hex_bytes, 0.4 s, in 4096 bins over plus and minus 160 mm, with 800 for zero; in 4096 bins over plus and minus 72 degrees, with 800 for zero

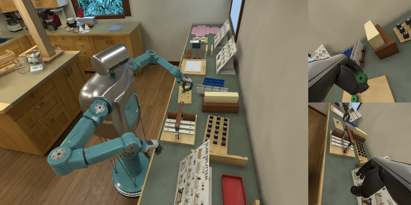R -84 819 562, 0 100 0, 87 0 50, 33, tips 15 23 124, 22 70 125, 4 71 125. L 205 904 1252, 1 100 0, -97 1 -25, 27, tips 15 -25 124, 21 -68 125, 4 -67 125. Base. Camera 1893, -6 63 77, 100 9 0

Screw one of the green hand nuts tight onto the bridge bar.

800800800800800800A9480080080080080080080080080094B8F545C7FA80B71BDED800800800800800800800800800800800800
